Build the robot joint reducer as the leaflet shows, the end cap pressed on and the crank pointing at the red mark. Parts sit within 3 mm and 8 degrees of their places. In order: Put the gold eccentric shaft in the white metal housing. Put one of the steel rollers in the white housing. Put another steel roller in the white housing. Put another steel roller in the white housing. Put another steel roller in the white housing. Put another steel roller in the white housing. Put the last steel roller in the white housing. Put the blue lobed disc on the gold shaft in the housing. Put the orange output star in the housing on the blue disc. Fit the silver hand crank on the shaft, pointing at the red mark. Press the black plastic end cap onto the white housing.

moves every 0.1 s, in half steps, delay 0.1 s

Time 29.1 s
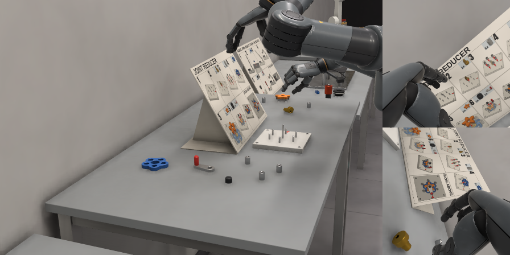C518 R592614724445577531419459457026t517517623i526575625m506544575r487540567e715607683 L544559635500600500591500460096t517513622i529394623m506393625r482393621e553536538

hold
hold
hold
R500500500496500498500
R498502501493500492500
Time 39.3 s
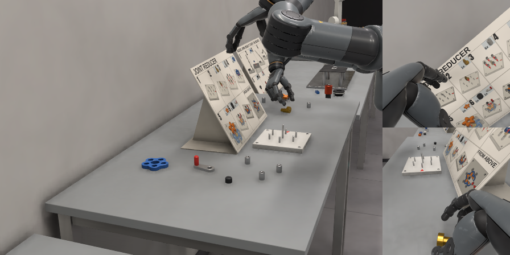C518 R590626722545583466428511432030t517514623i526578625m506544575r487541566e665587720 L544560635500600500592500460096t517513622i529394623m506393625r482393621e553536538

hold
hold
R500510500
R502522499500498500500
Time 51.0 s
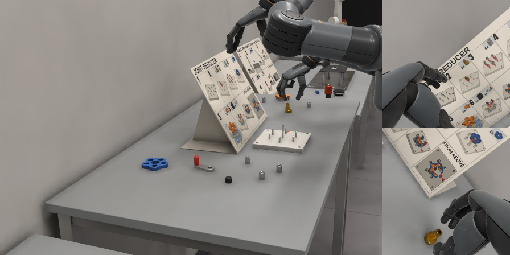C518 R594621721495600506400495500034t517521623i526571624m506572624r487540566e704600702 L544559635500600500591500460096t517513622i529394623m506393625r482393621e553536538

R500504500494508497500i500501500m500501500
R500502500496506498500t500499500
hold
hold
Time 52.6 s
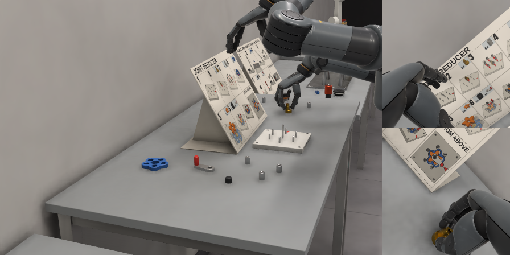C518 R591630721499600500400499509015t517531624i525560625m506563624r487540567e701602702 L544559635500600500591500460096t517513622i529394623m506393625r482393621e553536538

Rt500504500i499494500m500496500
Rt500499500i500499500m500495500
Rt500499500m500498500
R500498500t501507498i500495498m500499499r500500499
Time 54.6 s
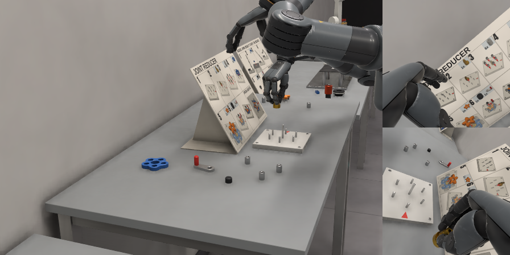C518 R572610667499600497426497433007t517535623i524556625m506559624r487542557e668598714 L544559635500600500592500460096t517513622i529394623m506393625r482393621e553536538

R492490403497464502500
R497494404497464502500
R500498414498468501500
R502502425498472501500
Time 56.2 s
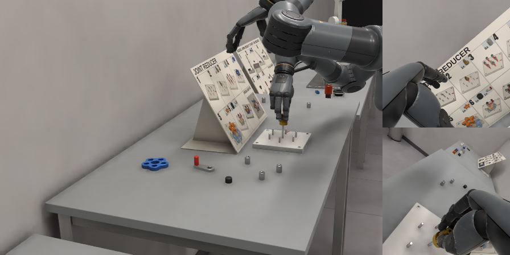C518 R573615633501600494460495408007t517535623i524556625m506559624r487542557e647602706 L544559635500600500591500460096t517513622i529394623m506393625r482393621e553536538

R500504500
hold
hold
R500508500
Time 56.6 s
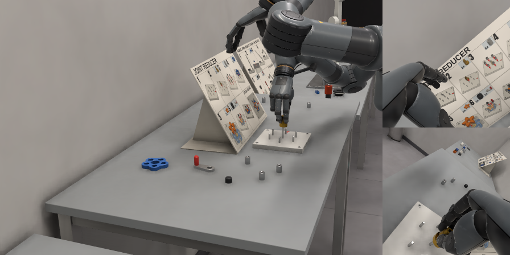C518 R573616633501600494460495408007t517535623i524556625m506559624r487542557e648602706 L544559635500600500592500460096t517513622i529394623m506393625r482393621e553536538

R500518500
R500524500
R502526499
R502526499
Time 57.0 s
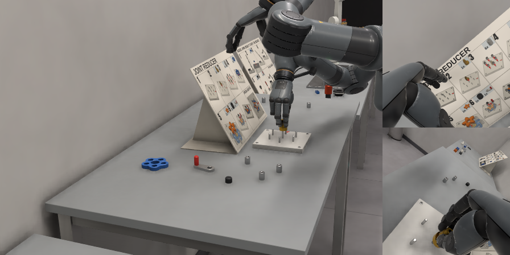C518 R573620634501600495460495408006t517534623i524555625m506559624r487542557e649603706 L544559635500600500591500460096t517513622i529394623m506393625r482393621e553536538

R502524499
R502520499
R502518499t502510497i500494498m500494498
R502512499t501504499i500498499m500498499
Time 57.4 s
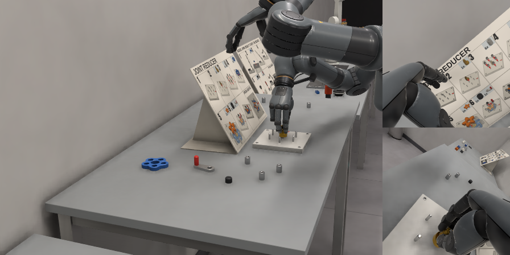C518 R573625634501600494460495408006t517534623i524555625m506559624r487542557e651605705 L544559635500600500591500460096t517513622i529394623m506393625r482393621e553536538

R502506499t500499500i500501500m500501500
Rt500499500i500502500
Rt500499500i500502500m500502500
Rt500498500i500503500m500502500
Rt500494500i501507500m500506500r500499502
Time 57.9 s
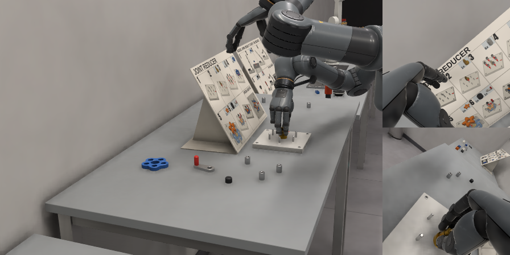C518 R573626633501600494460495408011t516532623i524557625m506561624r487542557e652605705 L544559635500600500591500460096t517513622i529394623m506393625r482393621e553536538

Rt500493500i501510500m500507500r500499505
Rt500496500m500504500r500498506
Rr500499506
R498498501r500499505
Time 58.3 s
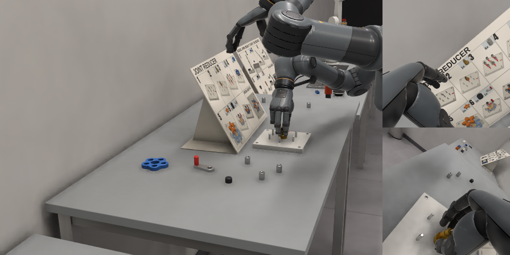C518 R573626633501600494460495408025t516526623i525566624m506568624r487541561e652605705 L544559635500600500592500460096t517513622i529394623m506393625r482393621e553536538

R498488501
R501474497t500497500i500503500m500503500r500500502
R503464482502502499500t500496500i500504500m500504500
R506460464503504501500
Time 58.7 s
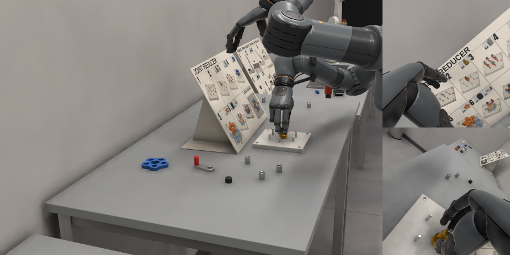C518 R573624633501600494460495408026t516526623i525568625m506568624r487540566e651604705 L544559635500600500592500460096t517513622i529394623m506393625r482393621e553536538

R509466437503506501500e465508476
R510474415500508500500e457514463
R507484401500508500500e447514453
R499490396503508501500
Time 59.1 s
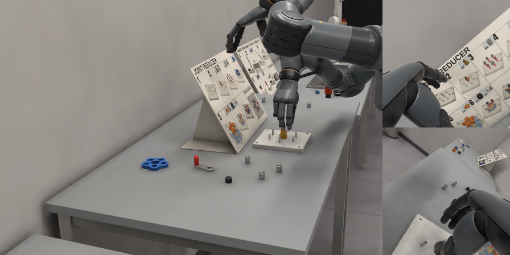C518 R575617621501600496456497410033t516522623i526571625m506571624r487540566e643605701 L544559635500600500591500460096t517513622i529394623m506393625r482393621e553536538

R488496393503508501500
R479502394501508502500
R469508400501508502500
R462514408501506502500
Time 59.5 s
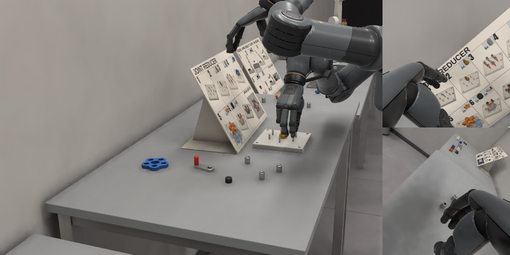C518 R573616598501600498451498413033t516522623i526571625m506572624r487540566e629606688 L544559635500600500592500460096t517513622i529394623m506393625r482393621e553536538

R459518419501506502500e450478451
R461520435499506503500e449462472
R467522452498506501500e460462487
R474526467498504501500e476480484
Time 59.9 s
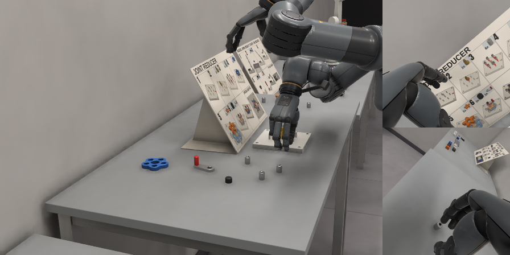C518 R565619580500600499447500415033t516522623i526572625m506572624r487540566e616601677 L544559635500600500592500460096t517513622i529394623m506393625r482393621e553536538

R484524481
R493518492498502501500
R497510499
hold
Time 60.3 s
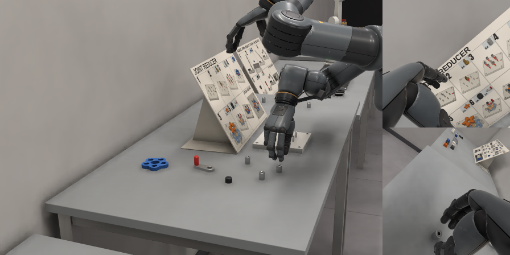C518 R561624575500600499445499416033t516522623i526572625m506572624r487540566e613599674 L544559635500600500591500460096t517513622i529394623m506393625r482393621e553536538

hold
hold
R497510495
R493520492502500499500t500503500i500498500m500498500
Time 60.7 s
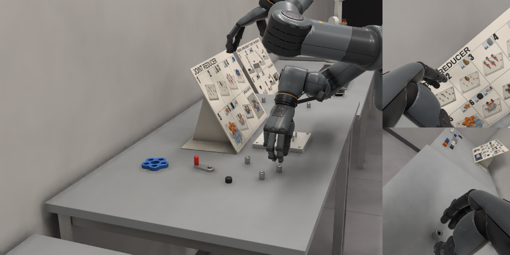C518 R561625575500600499445499417033t516522623i526572625m506572624r487540566e614599674 L544559635500600500591500460096t517513622i529394623m506393625r482393621e553536538

R493526492t500505500i500495500m500495500
R494528494
R498526497t500504500i500495500m500495500
R500520500t500503500i500495500m500495500
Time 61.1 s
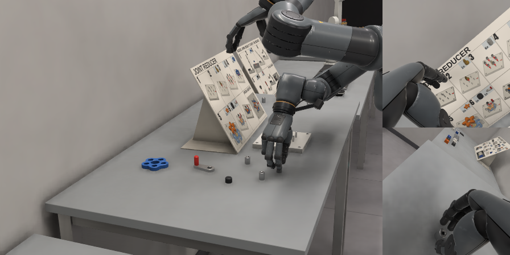C518 R559631573501600500445500417024t516527623i525567625m506567624r487540566e614600672 L544559635500600500592500460096t517513622i529394623m506393625r482393621e553536538

R501510502t500503500i500495500m500495500
Rt500503500i500495500m500495500
Rt500504500i500495500m500495500
R500500500t500504500i500495500m500495500
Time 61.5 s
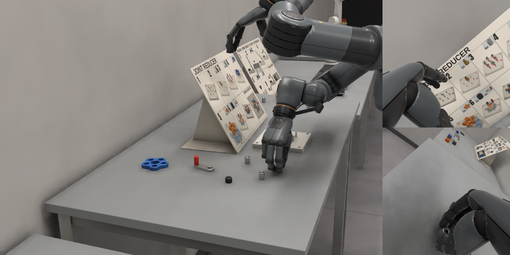C518 R559633574500600500445500417015t516530623i525561625m506561625r487540566e615601672 L544559635500600500591500460096t517513622i529394623m506393625r482393621e553536538

Rt500504500i500495500m500495500
R500500500t500499500i500499500m500495500
Rt501504499i500498499m500499499
Rt501510497i500496498m500498498r500500498
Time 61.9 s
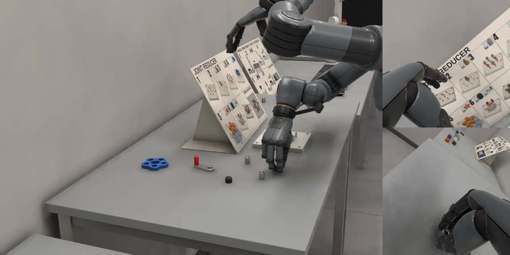C518 R559633573500600499445500417010t516531624i524558625m506557625r487540566e615601672 L544559635500600500591500460096t517513622i529394623m506393625r482393621e553536538

R500498500r500500497
R501488502
R505476504i500495499m500496498r500500497
R515470514500502500500m500495498r500500497
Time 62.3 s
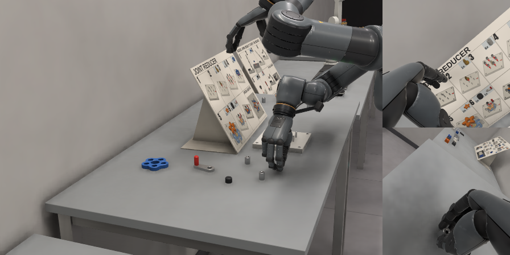C518 R559631574500600499445500417008t516533623i524558625m506558624r487540564e614601672 L544559635500600500591500460096t517513622i529394623m506393625r482393621e553536538

R530468527500504500500
R543468545497504499500t501509498i500494498r500500497
R552468557497504499500t501510497
R556472571500506500500t501511497i499494498m500495498r500501497
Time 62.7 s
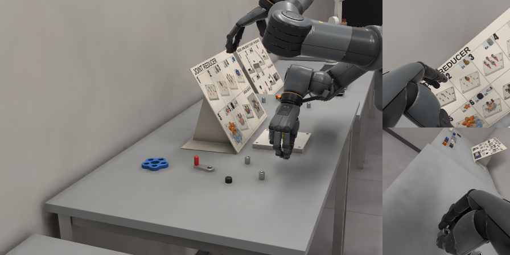C518 R566624581500600498443498418008t516533623i524558625m506557624r487540560e617601678 L544559635500600500592500460096t517513622i529394623m506393625r482393621e553536538

R552474581500506500500t502512496i499493497
R538478589499506498500
R525480594499506498500r500501499
R502484598499506498500
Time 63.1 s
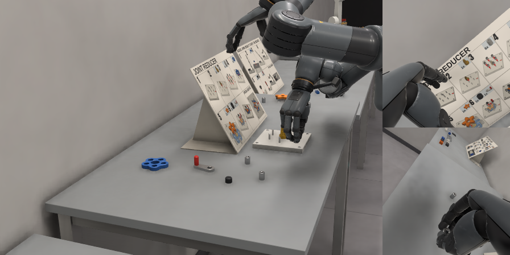C518 R576619599500600497439497421007t517534623i524557624m506557624r487541558e629603693 L544559635500600500591500460096t517513622i529394623m506393625r482393621e553536538

R483490598499506498500
R465496590499504498500
R452500584500504500500
R451504571500506500500
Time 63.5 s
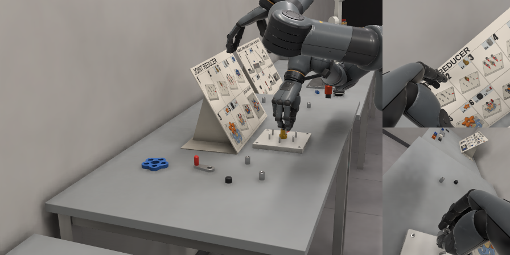C518 R571617619500600495436496424007t517534623i524558624m506557624r487542557e640599705 L544559635500600500591500460096t517513622i529394623m506393625r482393621e553536538

R455508557
R463512543500504500500
R470516532500504500500
R482518517
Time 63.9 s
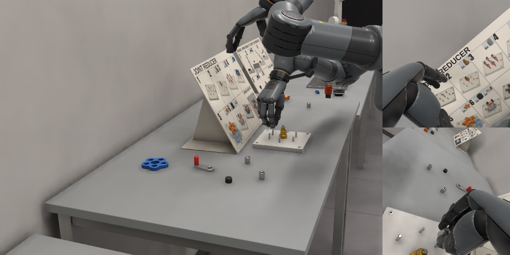C518 R562619630500600495433496426007t517534623i524558624m506557624r487542557e642596709 L544559635500600500592500460096t517513622i529394623m506393625r482393621e553536538

R493516509
R498510504
hold
hold
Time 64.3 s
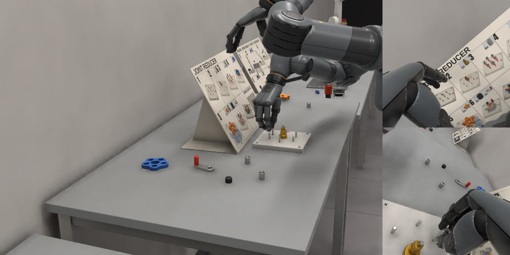C518 R560622632500600495433496426007t517534623i524558624m506557624r487542557e642596709 L544559635500600500592500460096t517513622i529394623m506393625r482393621e553536538

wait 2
R504506500
R506514499
R504516500
R503512501t500511497m500494497r500501499
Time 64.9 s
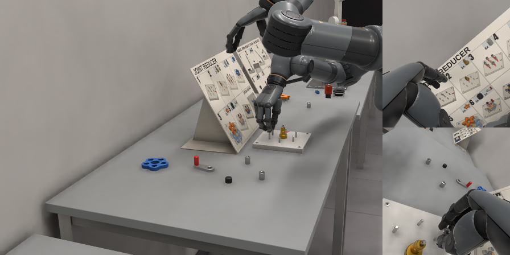C518 R561623632500600495433496426007t517534623i524558624m506557624r487542557e643597709 L544559635500600500591500460096t517513622i529394623m506393625r482393621e553536538

hold
R500504500
hold
hold
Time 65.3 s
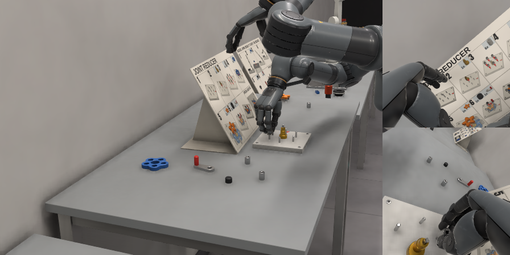C518 R561625632500600495433496426007t516533623i524557624m506557624r486543556e644598709 L544559635500600500591500460096t517513622i529394623m506393625r482393621e553536538

R502506499
R502514499
R502516499
R502514499t502509498i500496499m500496498
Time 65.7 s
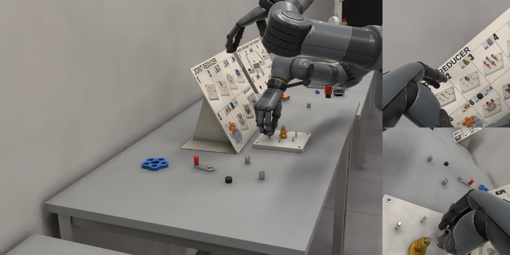C518 R561627632500600495433496426007t516534623i524557624m506557624r486543556e644598709 L544559635500600500592500460096t517513622i529394623m506393625r482393621e553536538

R500510500t501503499i500499499m500498499
Rt500499500i500501500m500501500
Rt500499500i500501500m500501500
Rt500498500i500502500m500502500
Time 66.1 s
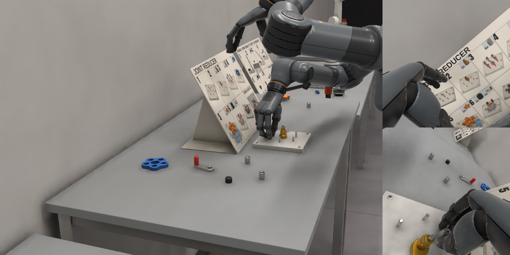C518 R561629632500600495433496426009t516533623i525558624m506558624r486543556e645599708 L544559635500600500591500460096t517513622i529394623m506393625r482393621e553536538

Rt500498500i500502500m500502500
Rt500494500i501507500m500507500r500499502
Ri501507500m500508500r500499505
Rt501497500r500499505
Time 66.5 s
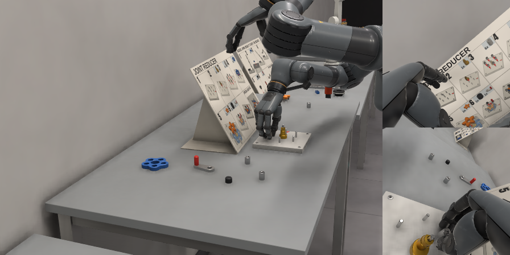C518 R561629632500600495433496426015t516530623i525561624m506561624r486543556e645599708 L544559635500600500591500460096t517513622i529394623m506393625r482393621e553536538

Rt501499500i500503500r500499505
R501498502r500499505 L500498500
R501490502r500499505 L499488494500496500500
R501478497t500497500i500503500m500503500 L498478485500494500500
